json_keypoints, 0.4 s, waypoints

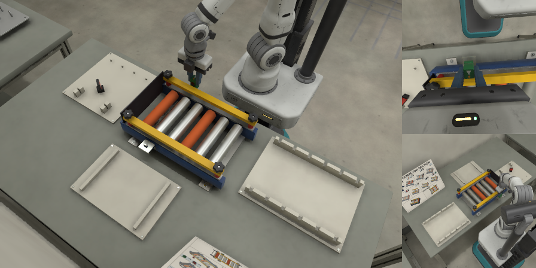R 297 -156 936, -1 0 -100, -2 100 0, 23. Base. Camera 911 269 1722, -46 -29 -84, -56 83 2
{"arm": {"points": [297.7, -155.6, 1056.2, 297.4, -177.6, 936.3, 296.4, -134.7, 936.1]}, "base": [0.0, 0.0, 0.000]}

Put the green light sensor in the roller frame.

{"arm": {"points": [297.7, -155.2, 1052.9, 297.3, -171.8, 933.0, 296.6, -139.8, 932.8]}, "base": [0.1, 0.0, 0.000]}
